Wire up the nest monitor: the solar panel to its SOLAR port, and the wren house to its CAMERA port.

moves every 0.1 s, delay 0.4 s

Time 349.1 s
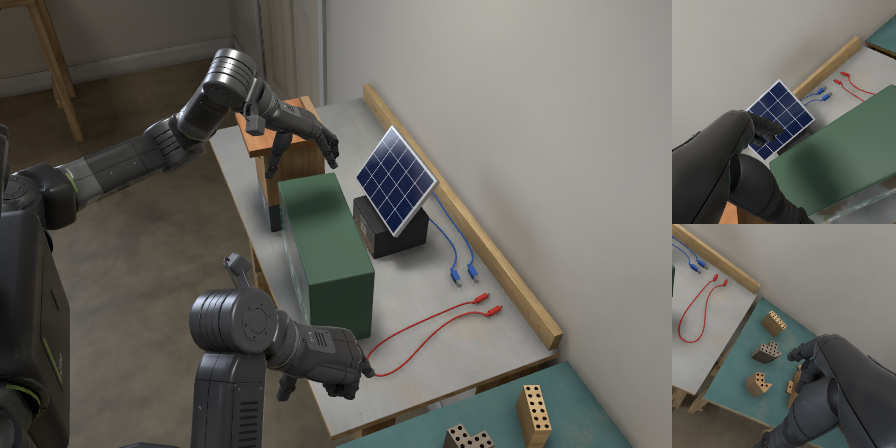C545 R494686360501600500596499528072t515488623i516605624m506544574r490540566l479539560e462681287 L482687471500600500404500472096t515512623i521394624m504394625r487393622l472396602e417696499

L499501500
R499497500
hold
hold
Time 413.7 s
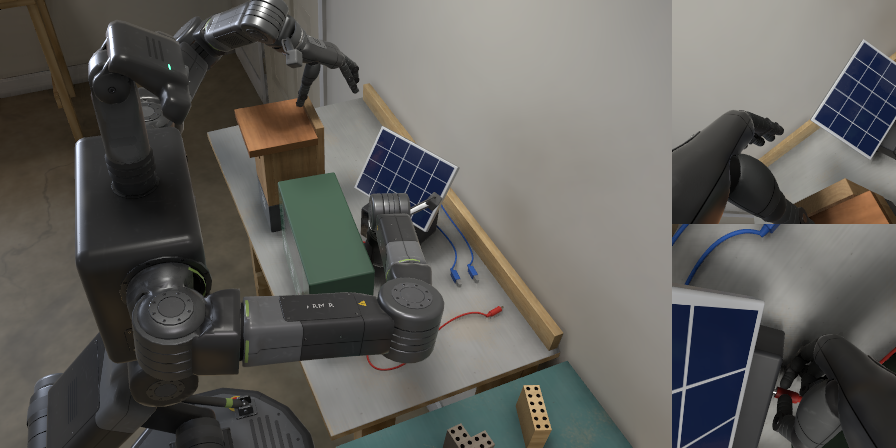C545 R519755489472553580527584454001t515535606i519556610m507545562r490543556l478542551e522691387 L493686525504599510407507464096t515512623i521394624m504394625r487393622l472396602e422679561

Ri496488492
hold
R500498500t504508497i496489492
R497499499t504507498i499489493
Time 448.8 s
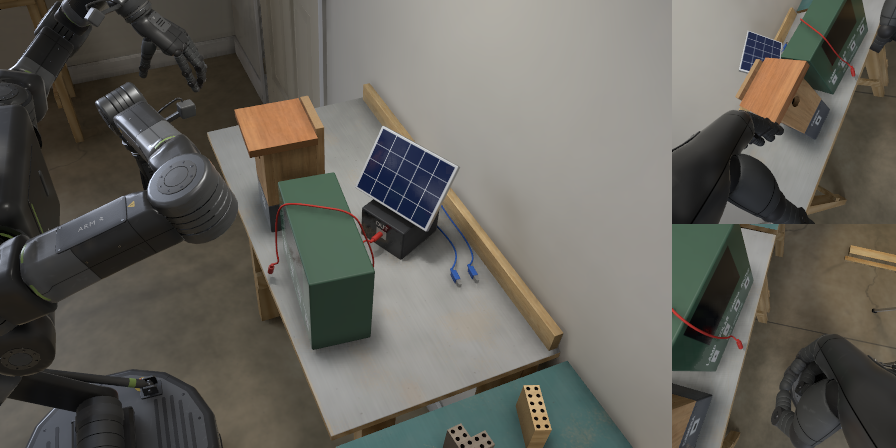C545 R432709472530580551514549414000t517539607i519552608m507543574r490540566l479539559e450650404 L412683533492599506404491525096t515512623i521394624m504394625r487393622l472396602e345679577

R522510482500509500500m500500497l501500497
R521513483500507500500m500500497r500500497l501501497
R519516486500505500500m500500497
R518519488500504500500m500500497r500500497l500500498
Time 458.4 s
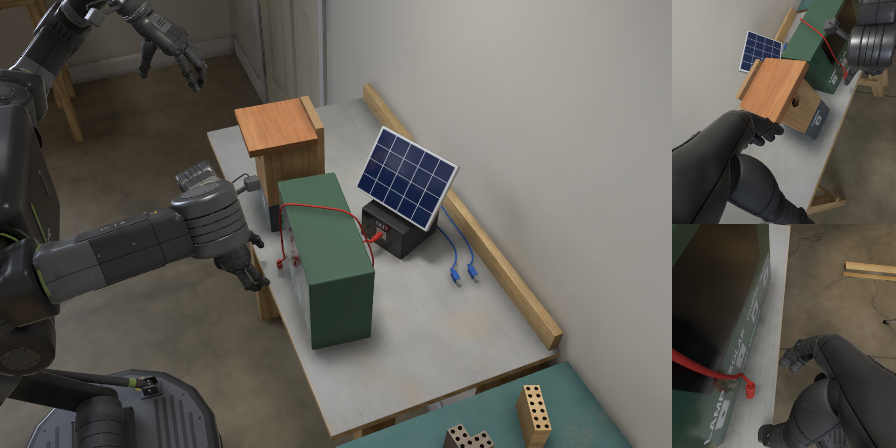C545 R459753470541584535510534406061t515511624i524587625m506587625r490540566l479539559e451667414 L412683533492599506404490525096t515512623i521394624m504394625r487393622l472396602e345678577

R503502501t500502500i500498500m500498500
R503502501t500499500i500498500m500499500
R503501501t500499500i500498500m500499500
Rt501507498i500494499m500494499r500500499l500500499
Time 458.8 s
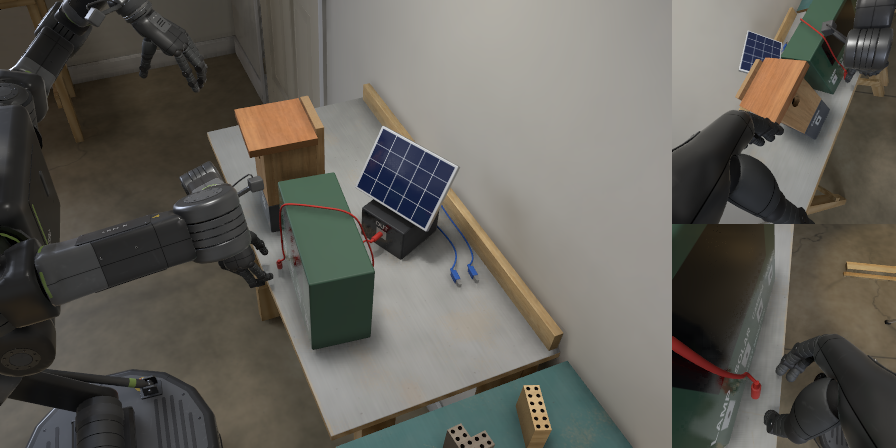C545 R460755471541584535510534406033t515524625i524572626m506572625r490540566l479539559e451669414 L412683533492599506404490525096t515512623i521394624m504394625r487393622l472396602e345679577

R500500500t500502500i500497500m500498500r499500500l500500501
Rt500504500i500498500m500499500l500500501
Rt500507499i499496499m500497499r500501498l500501499
Rt500499500i500501500m500499500r500500501l500501500
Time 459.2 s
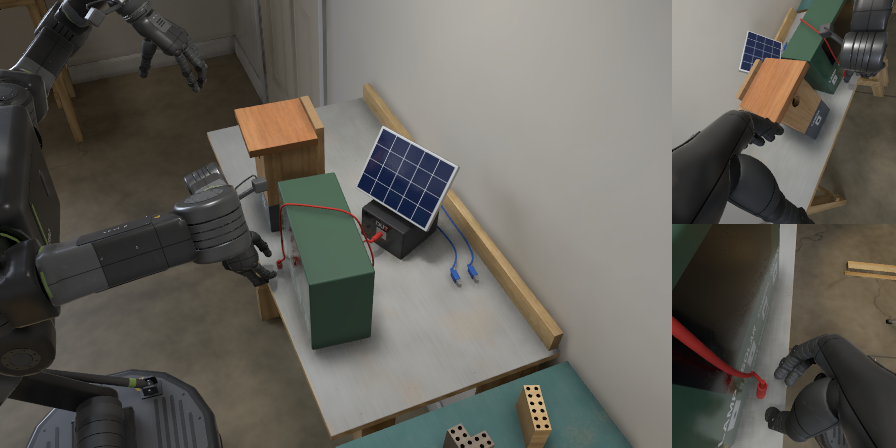C545 R461756471541584535510534406031t515524625i524569626m506570625r490540566l479539559e451670414 L412683533492599506404490525096t515512623i521394624m504394625r487393622l472396602e345679577

hold
R500499499l500500501
R502499499i500501500
R504499499
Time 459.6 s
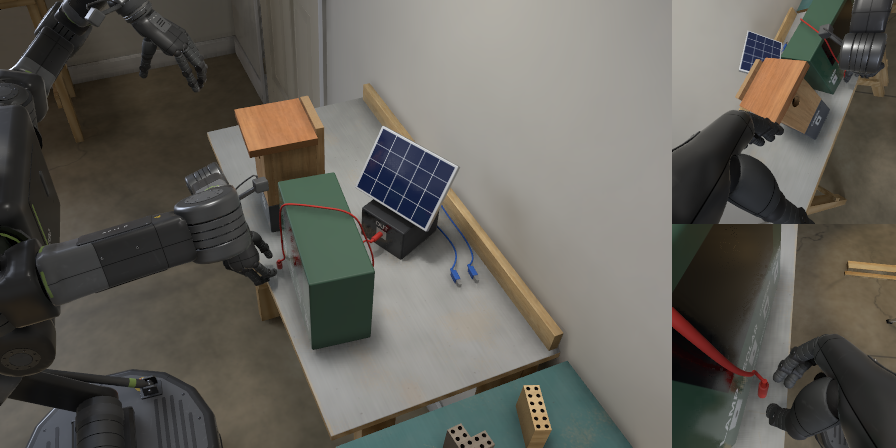C545 R461756471541584535510534406020t515531624i523565625m506566625r490540565l478539559e451670414 L412683533492599506404490525096t515512623i521394624m504394625r487393622l472396602e345679577

R507500499
R508500500
R508500500
R506500500
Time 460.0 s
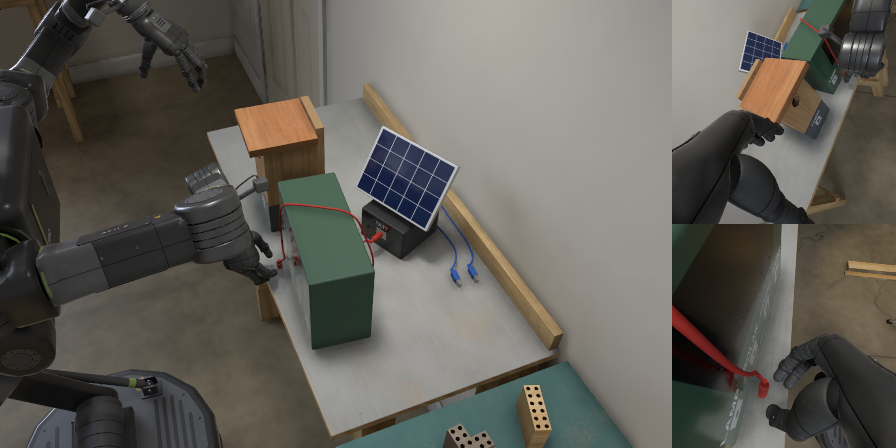C545 R462756472541584535510534406026t515526624i524567625m506567625r490540566l478539560e451670414 L412683533492599506404490525096t515512623i521394624m504394625r487393622l472396602e345679577

R505500500
R503500500
hold
hold
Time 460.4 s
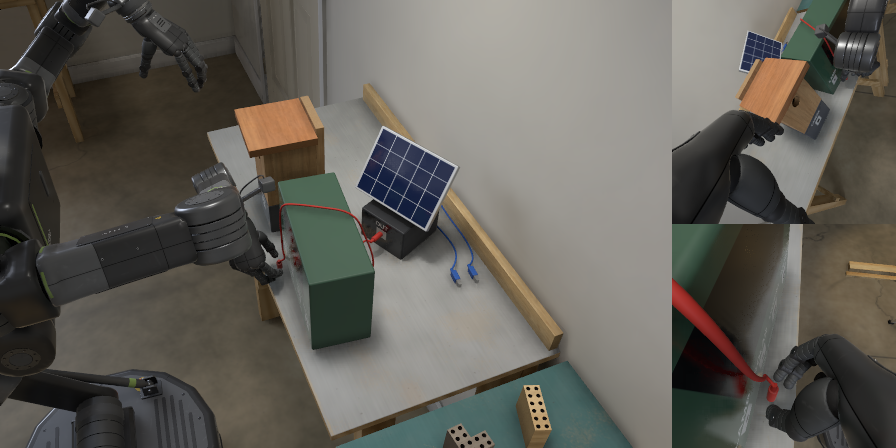C545 R465756472541584535510534406026t515526624i524567625m506567625r490540566l478539560e452671414 L412683533492599506404490525096t515512623i521394624m504394625r487393622l472396602e345679577

Rt500502500i500498500m500498500
Rt500504500i500496500m500496500
Rt500504500i500496500m500495500
Rt500504500i500496500m500495500
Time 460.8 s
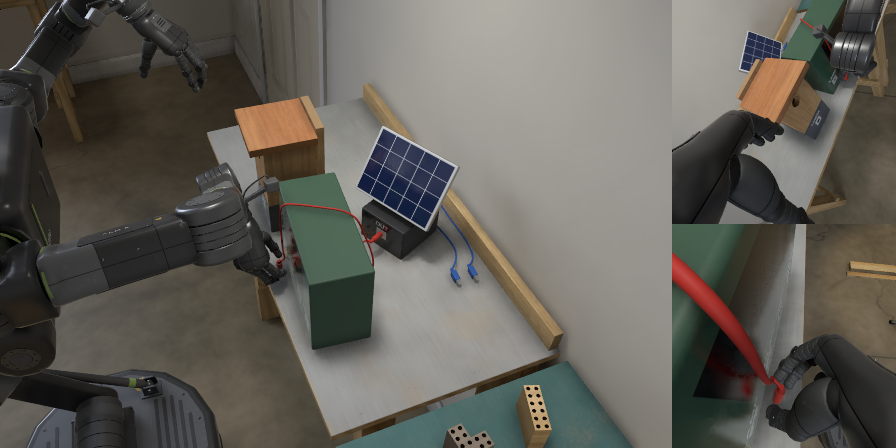C545 R467756472541584535510534406026t515526624i524567625m506567625r490540566l478539560e452671414 L412683533492599506404490525096t515512623i521394624m504394625r487393622l472396602e345679577

Rt500503500i500496500m500495500
Rt500503500i500496500m500495500
Rt500503500i500495500m500495500
Rt500504500i500495500m500495500
Ri500495500m500495500
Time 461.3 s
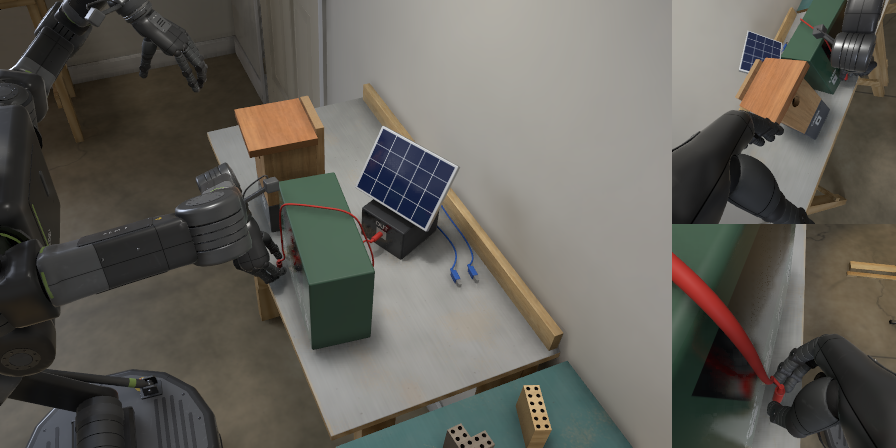C545 R466756472541584535510534406015t515531624i524562625m506561625r490540566l478539560e452671414 L412683533492599506404490525096t515512623i521394624m504394625r487393622l472396602e345679577

Rt499502500i500495500m500495500
Rt500503499i500498499m500499499r500500499
Rt501512496i499495498m500496497r500500498l501500498
Rt502520492i498493496m499493495r500500497
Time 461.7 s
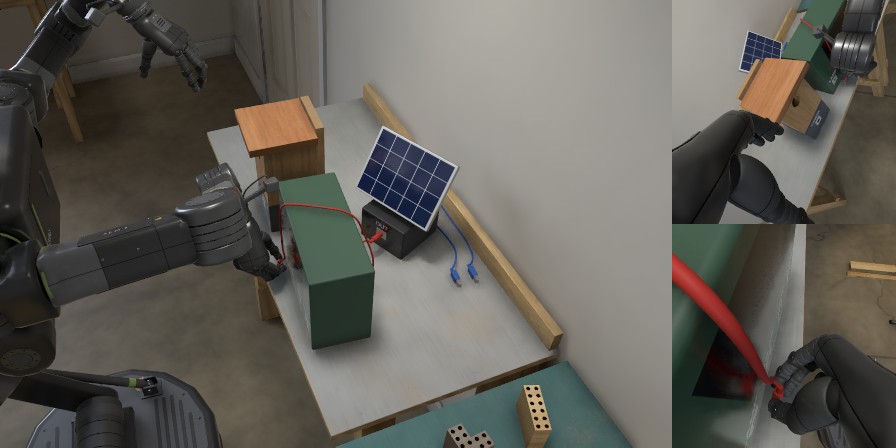C545 R466756472541584535510534406007t515534624i524557626m506555625r490540566l478539560e452671414 L412683533492599506404490525096t515512623i521394624m504394625r487393622l472396602e345679577

Rt502521492i498491496m499491495r500500497l501500497
Ri497490496r500500497
Ri497488495r500500497l501500498
Rt502516494i497486494m500498499r500500497l501500498
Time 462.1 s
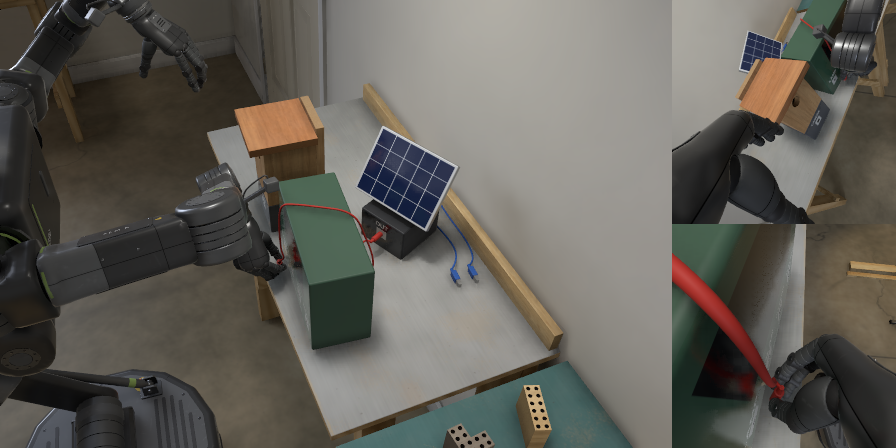C545 R466756472541584535510534406004t515536624i524556625m506554625r490540565l479540558e452671414 L412683533492599506404490525096t515512623i521394624m504394625r487393622l472396602e345679577

Ri497484494m500501502r500500497l500500498
R498499498501501500500
R496499497503503499500t503516494r500501497l500500498
R494498495506506497500
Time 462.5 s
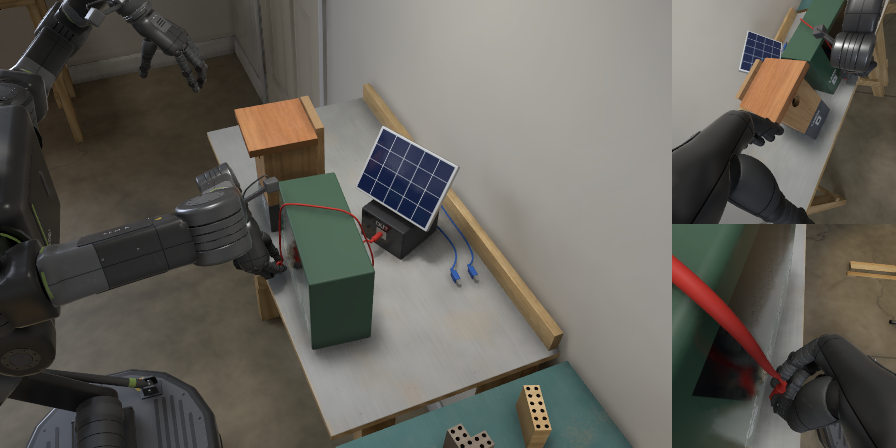C545 R466756472541584535510534406000t515539623i524558626m505547621r490540561l479540555e452671414 L412683533492599506404490525096t515512623i521394624m504394625r487393622l472396602e345679577

R492498493508509495500t504517493i495484493m500499500r500501498l500501498
R490499492510511495500
R488499492510512495500
R489499492510511495500i498485494m501501501r500501499l500501499
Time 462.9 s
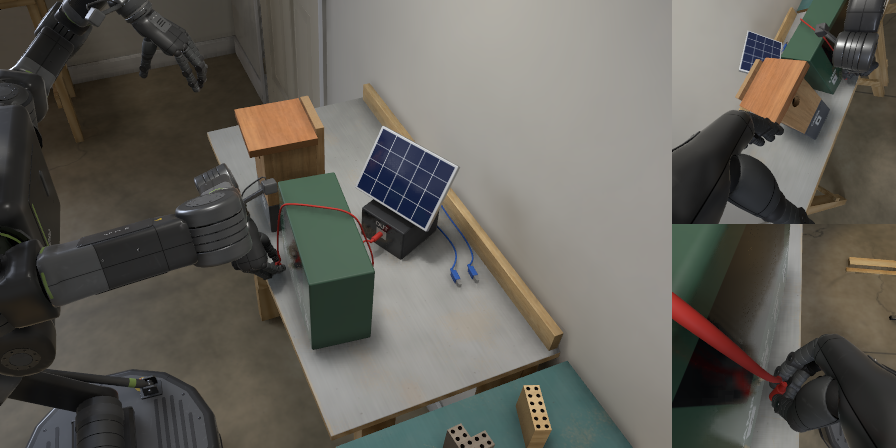C545 R465756471544582537506538408000t514539623i525557626m505548623r490540558l479540553e452671413 L412683533492599506404490525096t515512623i521394624m504394625r487393622l472396602e345679577

R490499493510511495500
R492500493510511495500t504518493i497483493m501502501r500501499l500501499
R493500494510511495500i495482493m500501501r500501499
R495500494510511495500
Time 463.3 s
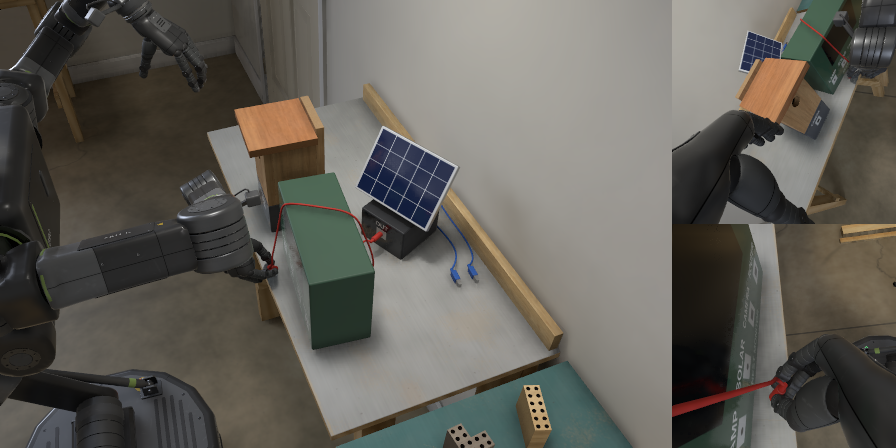C545 R461756469556573539495550414000t515539623i523558626m505547622r490541557l478541552e453672410 L412683533492599506404491525096t515512623i521394624m504394625r487393622l472396602e345679577

R496499494511512495500
R496499495510511495500
R495499495510511494500
R495499496511511494500t503519493i496487495m500495497r499501500
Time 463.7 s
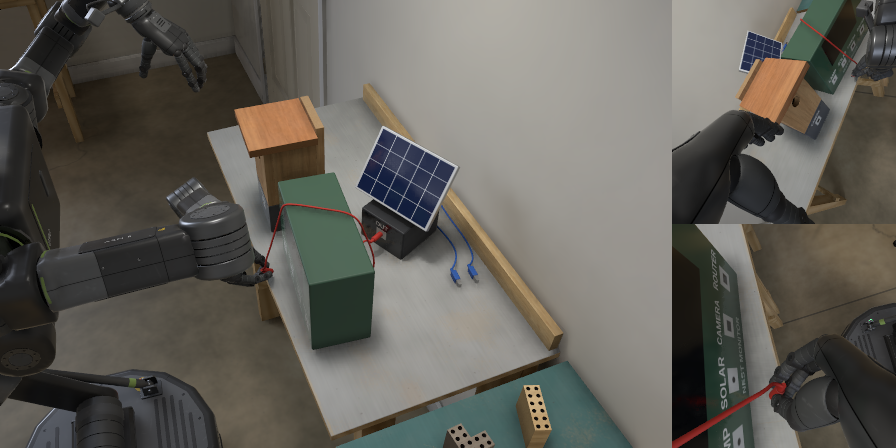C545 R459755466567562539487563423000t514539623i525556626m506547623r490542556l478542551e453673408 L412683533492599506404491525096t515512623i521394624m504394625r487393622l472396602e345679577

R497499495511511494500
R496499496510511495500
R496499496510511495500
R497499497510511495500
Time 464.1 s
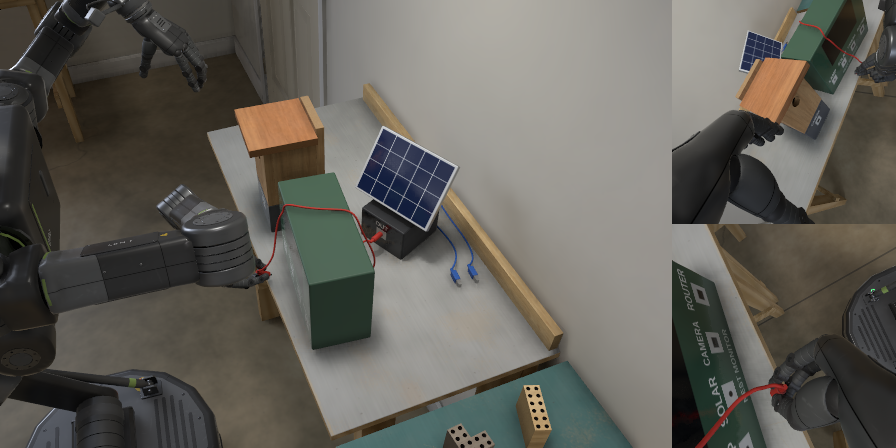C545 R458755465578551536480575436000t514540623i526556626m506548623r490542556l478542551e454676407 L412683533492599506404490525096t515512623i521394624m504394625r487393622l472396602e345679577

R497500497510511495500
R498500498510511494500
R499500499510511494500
R500500499510511495500
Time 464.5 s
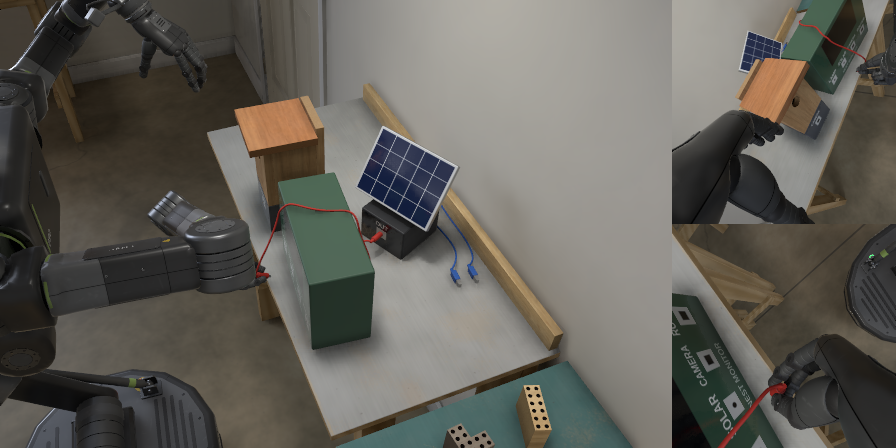C545 R457755463587540529477584451000t515541623i526557626m506547622r490543556l478542551e454680407 L412683533492599506404491525096t515512623i521394624m504394625r487393622l472396602e345679577

R501500499511511495500
R502500499511512495500
R503499500510512495500
R504499501509510495500
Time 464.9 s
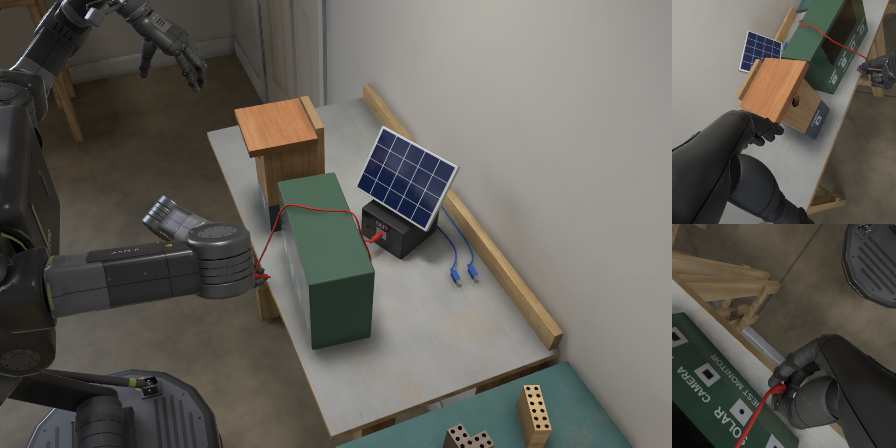C545 R457754463594530519478592468000t515541623i526557626m506546622r490543556l478542551e454684408 L412683533492599506404490525096t515512623i521394624m504394625r487393622l472396602e345679577

R505500501509509495500
R507500501507508496500
R508500501506506497500
R509499501504504498500
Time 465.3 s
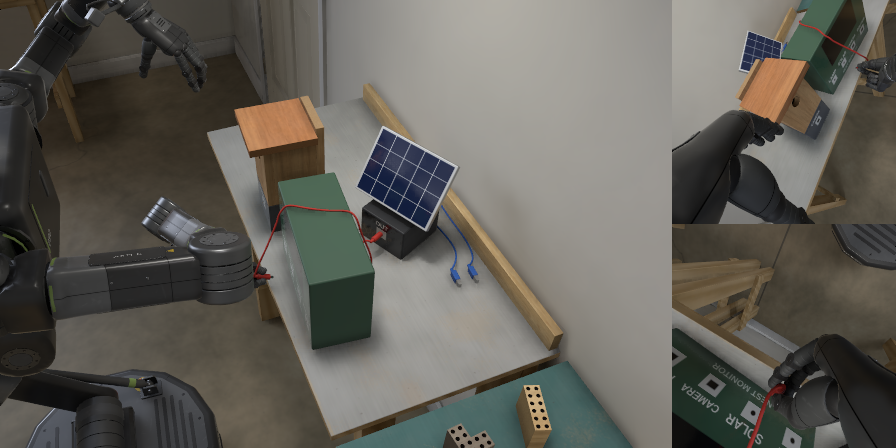C545 R458754463598521507481597485000t515541623i526557626m506546622r490543556l478542551e453688409 L412683533492599506404490525096t515512623i521394624m504394625r487393622l472396602e345679577

R508499501
R505499501
hold
hold
